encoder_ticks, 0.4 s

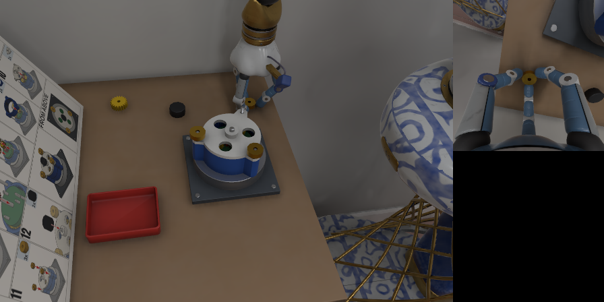R joints 24 41 -6 120 12 19 -30, 397 -193 17, 0 0 -100, 98 -18 0, 26, tips 0 -20 146, 19 11 146, -17 11 146. Torso joints 571. Base. Camera 568 404 565, -14 -64 -75, -99 16 5
2327,2516,1978,3414,2186,2268,1702,26,0,-20,146,19,11,146,-17,11,146,571,0,0,2048

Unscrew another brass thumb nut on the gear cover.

2327,2516,1978,3413,2185,2269,1702,35,0,-25,146,22,13,146,-21,13,146,571,0,0,2048
